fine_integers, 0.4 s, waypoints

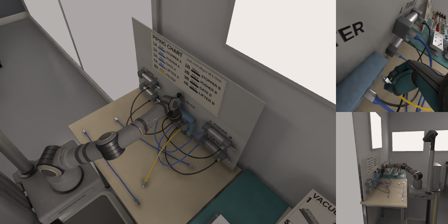R 627 -153 120, 28 36 -89, 0 -93 -38, 8, tips 13 29 104, 19 50 105, 4 50 104. Base. Camera 108 -642 1058, 43 50 -75, 76 -65 1
62730,-15316,11950,-27289,742,-3856,764,1316,2938,10410,1866,4957,10492,363,4966,10442,0,0,0

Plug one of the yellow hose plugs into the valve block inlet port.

63424,-15373,11695,-27286,744,-3854,0,1556,4222,10025,1694,4188,10195,343,4654,10348,-8,2,0
